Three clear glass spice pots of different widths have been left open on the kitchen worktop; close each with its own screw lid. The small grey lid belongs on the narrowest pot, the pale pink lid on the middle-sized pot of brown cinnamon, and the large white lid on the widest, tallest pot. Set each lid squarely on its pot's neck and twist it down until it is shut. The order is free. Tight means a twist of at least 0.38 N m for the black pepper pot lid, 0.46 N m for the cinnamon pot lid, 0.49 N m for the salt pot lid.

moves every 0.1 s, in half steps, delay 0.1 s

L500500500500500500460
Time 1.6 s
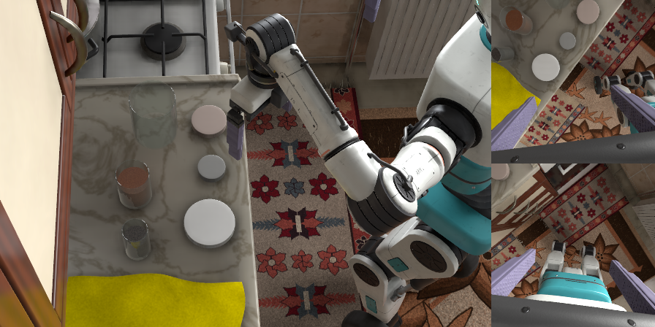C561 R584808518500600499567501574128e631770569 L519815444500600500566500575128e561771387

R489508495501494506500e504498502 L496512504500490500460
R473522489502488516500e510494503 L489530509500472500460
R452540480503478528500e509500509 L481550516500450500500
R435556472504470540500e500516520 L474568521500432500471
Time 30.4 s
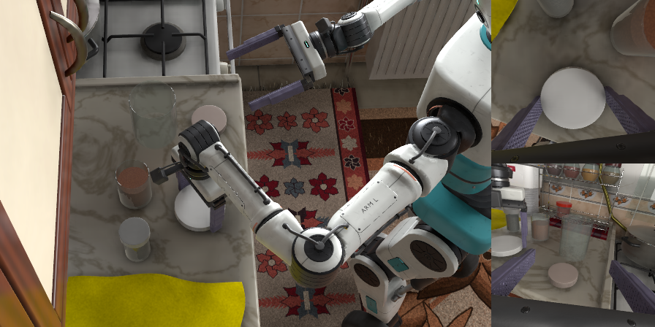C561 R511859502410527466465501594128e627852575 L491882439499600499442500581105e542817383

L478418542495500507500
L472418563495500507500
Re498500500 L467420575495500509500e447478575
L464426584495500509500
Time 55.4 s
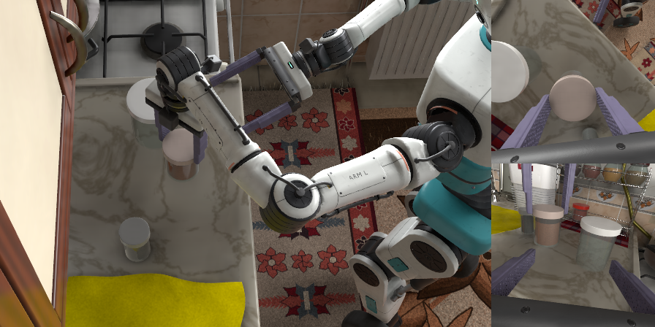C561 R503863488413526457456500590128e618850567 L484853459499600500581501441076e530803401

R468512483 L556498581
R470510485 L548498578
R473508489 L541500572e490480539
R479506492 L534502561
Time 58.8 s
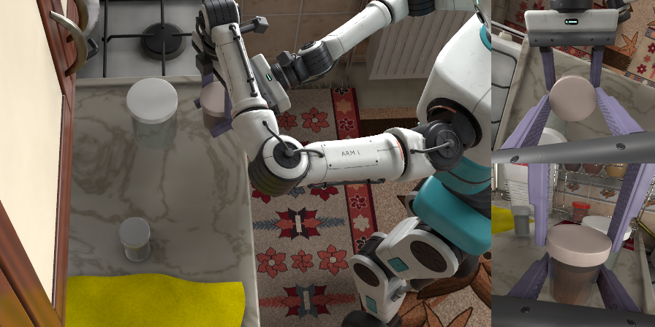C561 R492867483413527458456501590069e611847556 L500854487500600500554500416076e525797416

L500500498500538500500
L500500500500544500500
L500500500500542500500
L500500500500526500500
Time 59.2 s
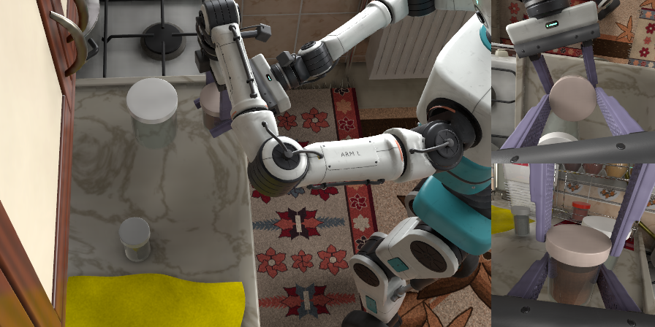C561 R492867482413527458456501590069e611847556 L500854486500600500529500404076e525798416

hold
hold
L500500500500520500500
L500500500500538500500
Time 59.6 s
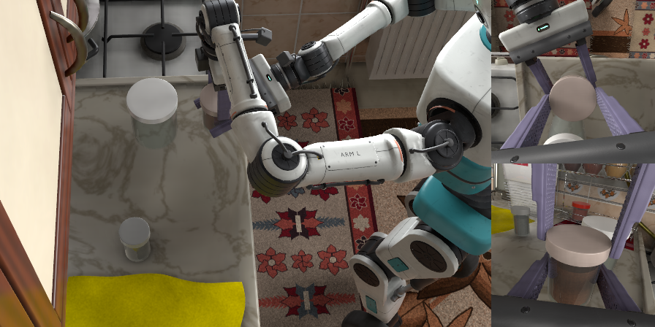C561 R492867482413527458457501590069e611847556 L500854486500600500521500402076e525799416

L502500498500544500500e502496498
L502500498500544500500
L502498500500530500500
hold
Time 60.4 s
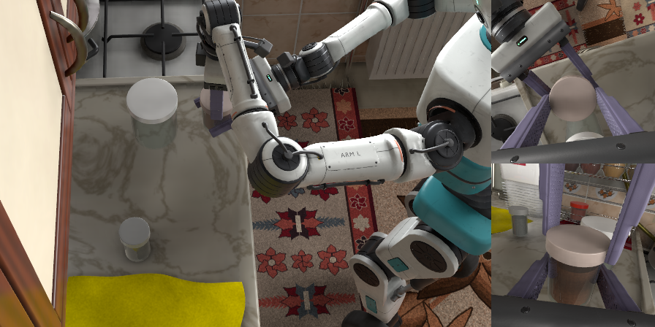C561 R492866483413527460458500591069e611848555 L500854486500600501490501400076e525798416

hold
hold
L498498500500500500500
R502500500500500500519 L498498496
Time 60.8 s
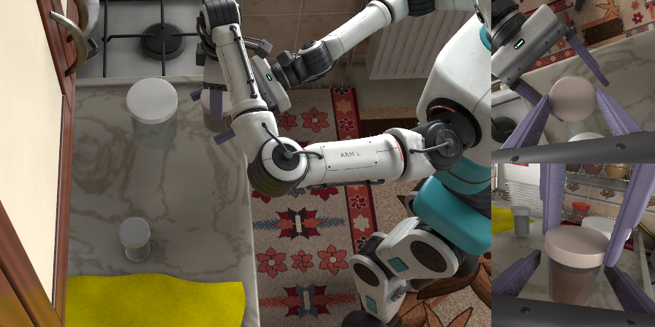C561 R492866482413527458456500590109e611847556 L501854486500600500488500401076e525798416

R508498503 L490498479500496500500
R519496508 L480498458500490500500
R525494512 L468498441500484500500
R529492513 L459498430500482500500
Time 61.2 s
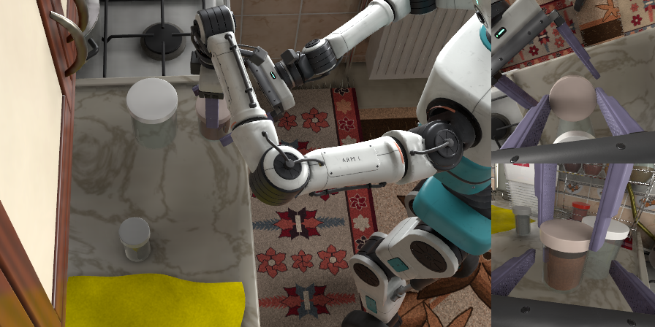C561 R495866484413527458456500590128e612848558 L497854480500600500493500400076e526800413

R534490515 L450498420500480500500
R538488518e525512532 L442500415500480500500e514510462
R538486518 L436500420498480500500e512504475
R538488518 L431496426498478502500
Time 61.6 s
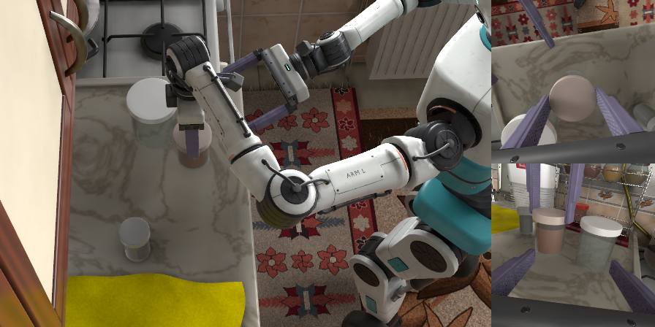C561 R504863488413527458456500590128e619851567 L484854460501600501510501401076e529803403

R538490518 L421498435498478502500
R538490518 L414502446498480502500
R534492517 L417512468498480502500
R531492513 L426522485500480502500
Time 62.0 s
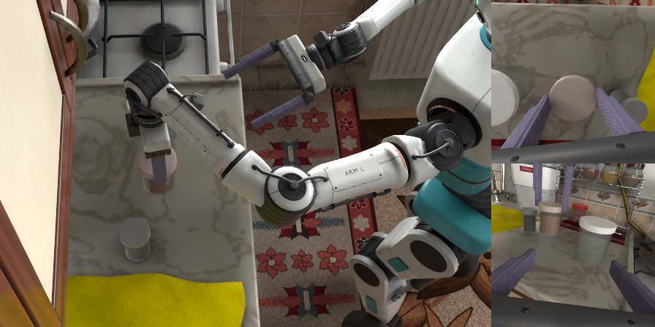C561 R511861492413527458457500590128e623851572 L468854448501600500524500403076e528803405

R525492510 L445530495500482502500
R521494508 L466536501498484502500
R517496506 L484536506498488502500
R511496505 L496532504500494502500e498506498
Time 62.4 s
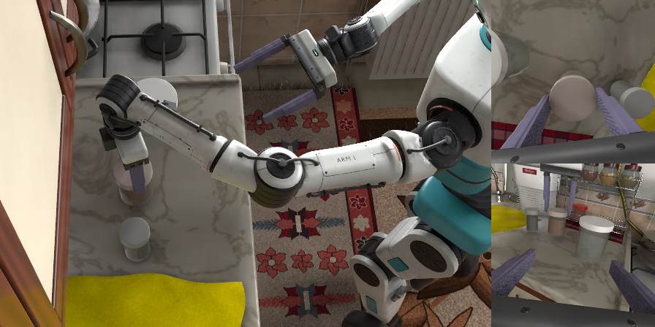C561 R517859494413527458456500590128e627852576 L457863447500600500538500408076e524805414

R506496503 L500524502e501502494
R506498503 L500514502
hold
L500500500
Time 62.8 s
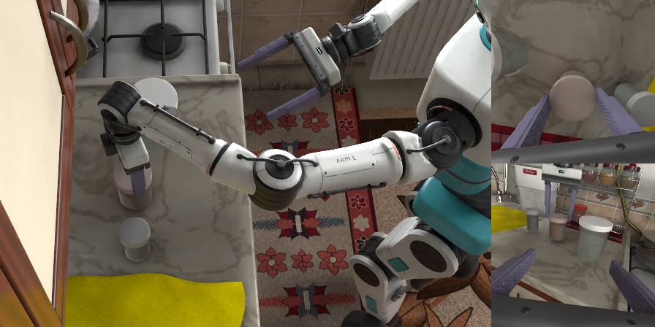C561 R518859495413527458456500590128e628852578 L457866447500600500539500408076e524805414

hold
hold
L500500500500500500522
hold
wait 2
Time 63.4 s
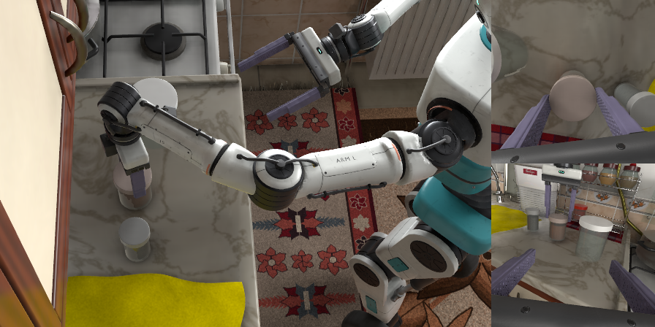C561 R518859495413527458456500590128e628852577 L457866447500600500539500408078e524805414

hold
hold
L502498500
L502484500
L500468498
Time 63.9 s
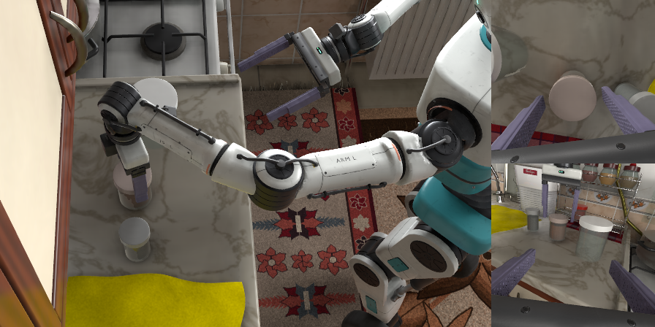C561 R518859495413527458456500590128e628852577 L457866447500600500539500408098e524805414

L500456500
L504448502
L524434500
L548422495
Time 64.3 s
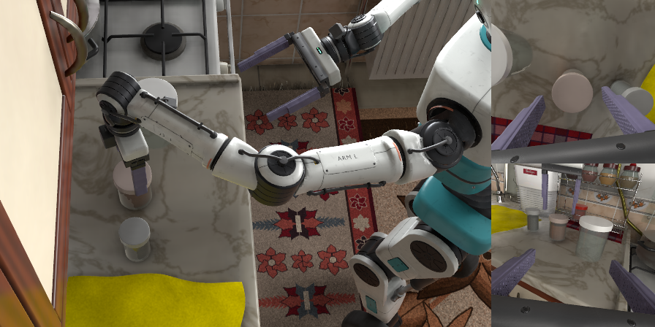C561 R518859495413527458456500590128e628852577 L458857447500600501539501408098e524802415

L572424495
L584438496e525492445
L576458493e522500454
L558476492e515504468
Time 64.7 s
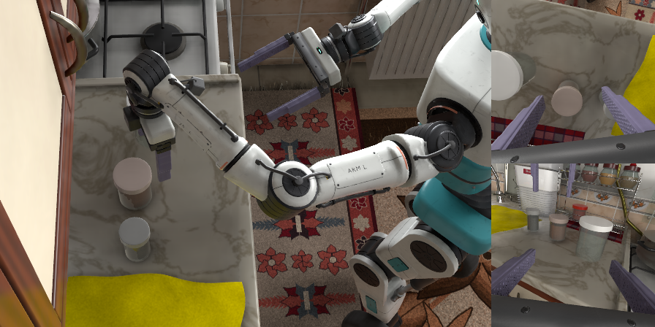C561 R518859495413527458456500590128e628852578 L472841447499600500539501408098e529800404

L532490497
hold
hold
hold
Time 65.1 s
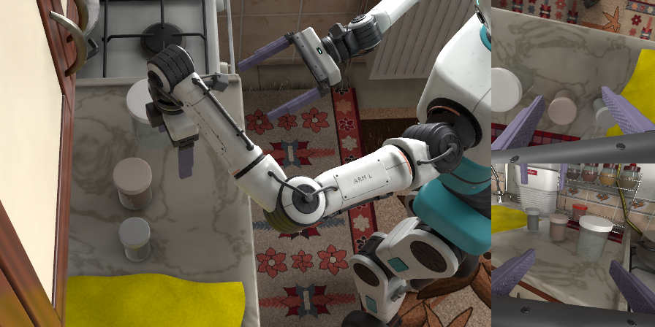C561 R518859495413527458456500590128e628852578 L480837446499600500539501408098e532800400

hold
hold
hold
hold
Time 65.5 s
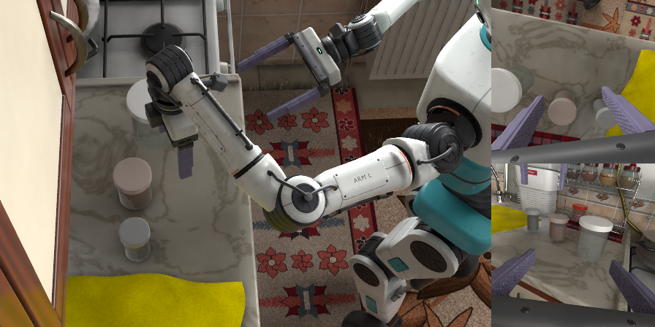C561 R518859495413527458456500590128e628852578 L480838446500600500539500408098e531800400

hold
hold
hold
hold
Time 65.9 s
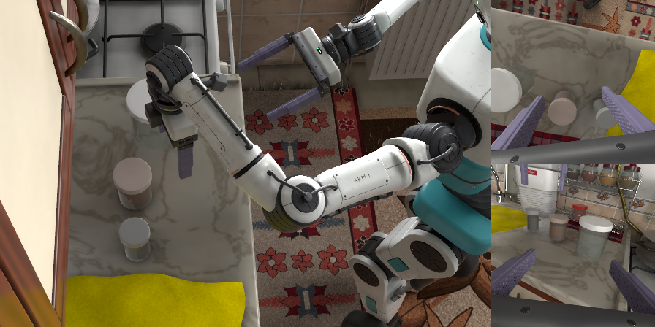C561 R518859495413527458456500590128e628852577 L480838446500600500539500408098e531800400

done
